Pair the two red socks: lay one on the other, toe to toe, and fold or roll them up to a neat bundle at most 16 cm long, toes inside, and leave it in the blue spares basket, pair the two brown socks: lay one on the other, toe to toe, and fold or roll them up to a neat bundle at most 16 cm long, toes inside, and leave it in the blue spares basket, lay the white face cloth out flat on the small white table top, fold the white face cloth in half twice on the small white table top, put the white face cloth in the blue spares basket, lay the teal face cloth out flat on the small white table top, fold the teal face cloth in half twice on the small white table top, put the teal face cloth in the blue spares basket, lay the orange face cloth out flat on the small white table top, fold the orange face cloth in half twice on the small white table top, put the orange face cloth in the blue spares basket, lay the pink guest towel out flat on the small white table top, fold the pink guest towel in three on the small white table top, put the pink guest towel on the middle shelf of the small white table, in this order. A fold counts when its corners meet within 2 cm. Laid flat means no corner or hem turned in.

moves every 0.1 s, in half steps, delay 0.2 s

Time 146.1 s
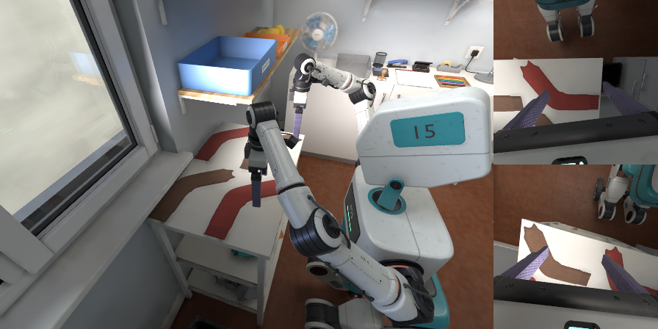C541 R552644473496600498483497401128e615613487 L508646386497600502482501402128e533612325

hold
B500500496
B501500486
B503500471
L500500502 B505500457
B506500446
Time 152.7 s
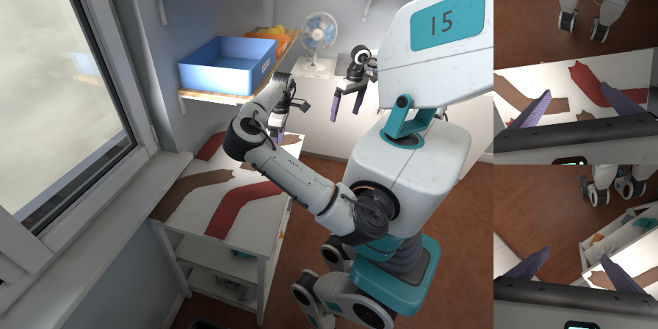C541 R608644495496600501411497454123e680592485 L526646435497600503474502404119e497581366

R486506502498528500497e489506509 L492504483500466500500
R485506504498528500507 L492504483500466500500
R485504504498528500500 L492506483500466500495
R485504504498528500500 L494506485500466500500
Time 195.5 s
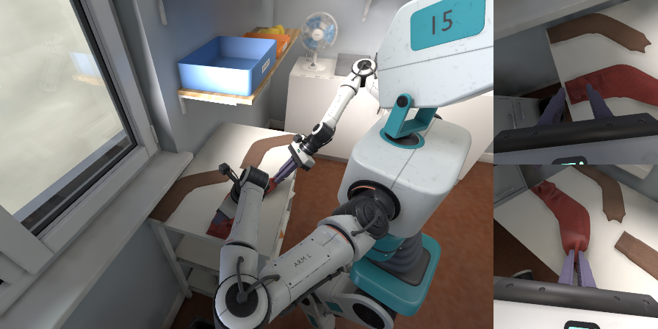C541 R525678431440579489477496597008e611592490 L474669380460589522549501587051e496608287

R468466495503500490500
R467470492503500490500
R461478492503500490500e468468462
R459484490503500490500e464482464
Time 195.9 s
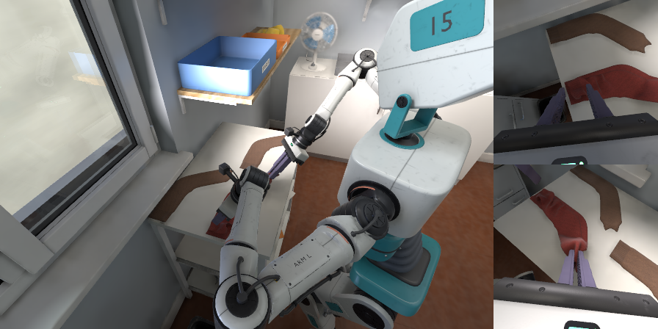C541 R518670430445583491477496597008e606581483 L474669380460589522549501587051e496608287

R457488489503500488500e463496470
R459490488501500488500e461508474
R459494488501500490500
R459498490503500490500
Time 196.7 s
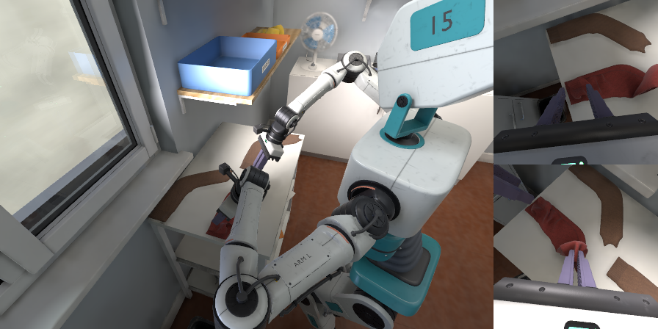C541 R500666426460592494476496597008e589581470 L474669380460589522549501587051e496608287

R471538493503500494500
R479542494501500494500
R484544496501500494500
R488542497502500496500
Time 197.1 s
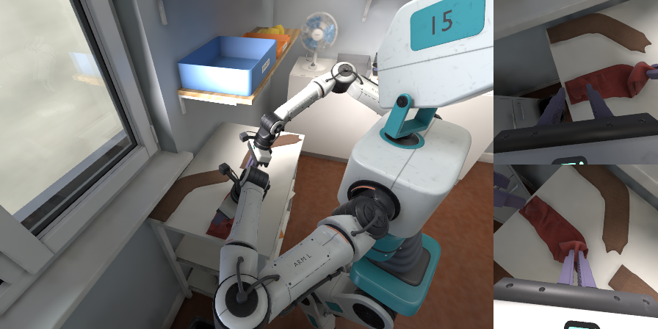C541 R492672423466594495476496597008e580588463 L474669380460589522549501587051e496608287

R492536497502500498500
R496528500
R500516500
hold
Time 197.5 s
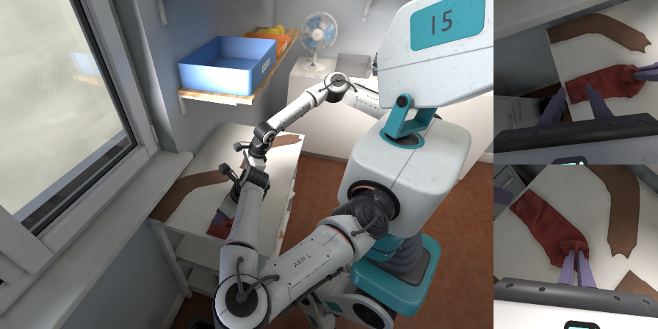C541 R490681423470595496476496597008e576595460 L474669380460589522549501587051e496608287

hold
hold
R500502500500500498506
R500504500500500498530
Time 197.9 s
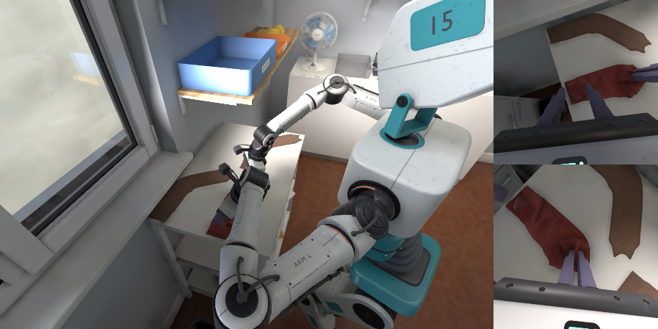C541 R490683423470595496476496597008e576596460 L474669380460589522549501587051e496608287

R500506498
R500506500500500500534
R502504500
hold
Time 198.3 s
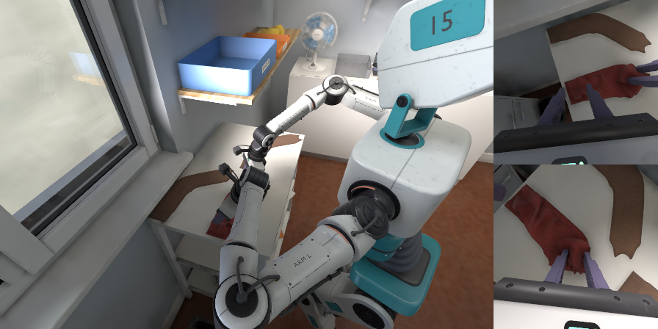C541 R490684422471596496476496597048e575596460 L474669380460589522549501587051e496608287

hold
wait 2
R500488500500500500504
R502476498500500500505
R506464501
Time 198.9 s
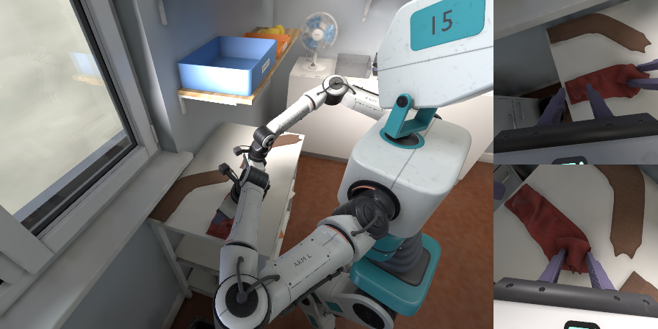C541 R490684423471596496476496597050e575597460 L474669380460589522549501587051e496608287

R510460503500500502505
R521464506497500508500
R531470509497500514504
R539478512496500516500e547456535
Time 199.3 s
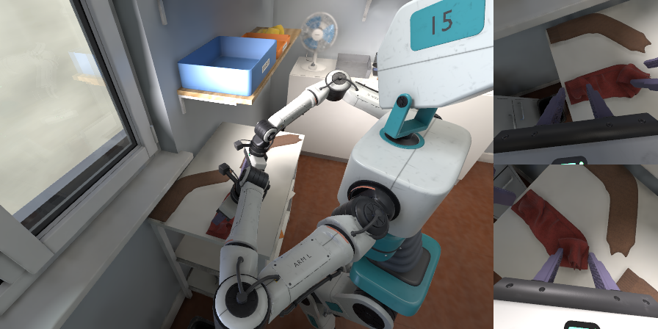C541 R491677423470595496476496597060e577592461 L474669380460589522549500587051e496608287

R541486510496500516500
R533492508497500514500
R524496505497500510500
R512500503498500504500
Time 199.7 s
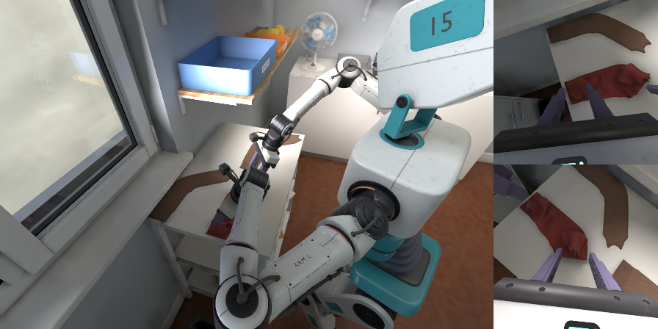C541 R499672425459591494476495597064e587583468 L474669380460589522549500587051e496608287

R502500500498500500505
R500502500
R500502500500500500500
hold
